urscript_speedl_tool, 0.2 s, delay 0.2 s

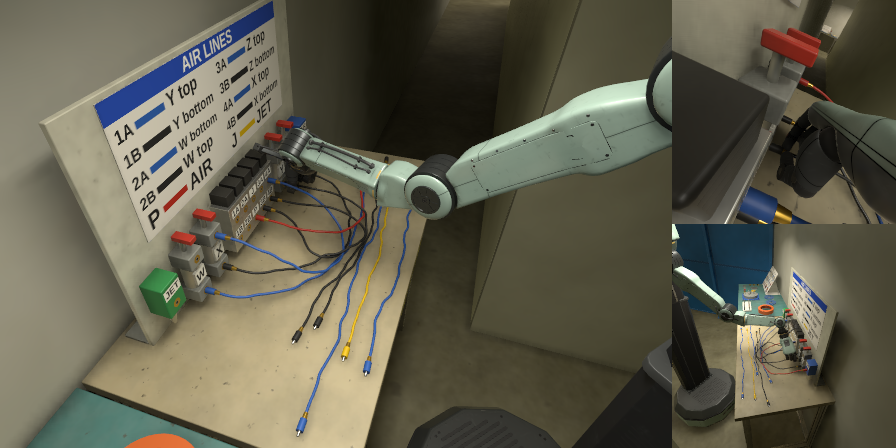R -123 724 991, -25 96 8, 33 0 94, 0, tips 19 50 128, 24 70 132, 8 54 75, -14 52 67. Base. Camera 762, 0 66 76, 100 0 0

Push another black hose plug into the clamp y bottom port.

speedl(in_tool([0.000, 0.000, 0.000, 0.00, 0.00, 0.00]), a=5)
rq_move(255)
set_thumb([0.000, 0.000, 0.000])
set_index([0.000, 0.000, 0.000])
set_middle([0.000, 0.000, 0.000])
set_ring([0.000, 0.000, 0.000])
set_base([0.000, 0.000, 0.00])
